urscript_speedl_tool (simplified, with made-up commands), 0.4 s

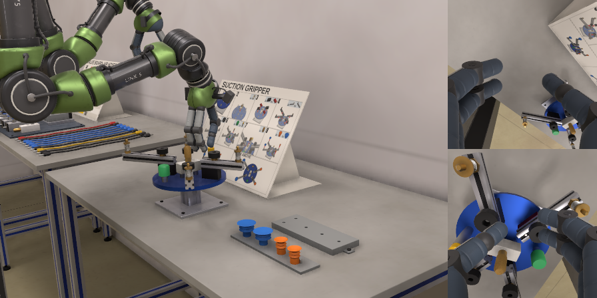R -60 309 1275, -1 100 -3, -49 -3 -87, 31, tips 0 -24 145, 12 24 147, -12 24 146. L -230 144 1715, 0 100 0, 96 0 -28, 40, tips 0 29 146, 12 -28 147, -12 -28 147. Base. Camera 490, -1 25 97, 100 5 0

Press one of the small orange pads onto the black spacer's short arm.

right: speedl(in_tool([0.216, 0.117, 0.048, 0.03, -0.01, 0.19]), a=5)
right: rq_move(187)
right: set_thumb([0.000, -0.003, -0.003])
right: set_index([0.000, 0.000, 0.000])
right: set_middle([0.000, 0.000, 0.000])
left: speedl(in_tool([0.000, 0.001, 0.000, 0.00, 0.00, 0.00]), a=5)
left: rq_move(173)
left: set_thumb([0.000, 0.000, 0.000])
left: set_index([0.000, 0.000, 0.000])
left: set_middle([0.000, 0.000, 0.000])
set_base([0.000, 0.000, 0.000])
